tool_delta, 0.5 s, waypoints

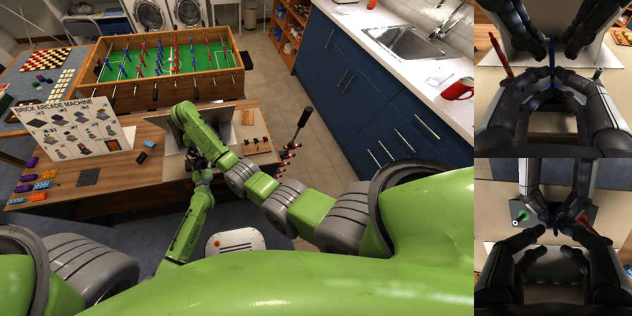R -185 665 414, 0 100 0, -96 0 -28, 20, tips 18 -18 147, 18 18 147, -18 18 146, -18 -18 146. L -180 719 389, -18 34 92, 98 0 19, 1, tips 18 7 146, 18 -10 146, -18 -4 145, -18 5 145. Base. Camera 1549, 0 87 49, 100 0 0

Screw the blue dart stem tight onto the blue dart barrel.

R498505500500500500490t500505500i500495500m500496500r500505500 L500500500500500500499t500480490i500528485m500525485r500476486 B500500500
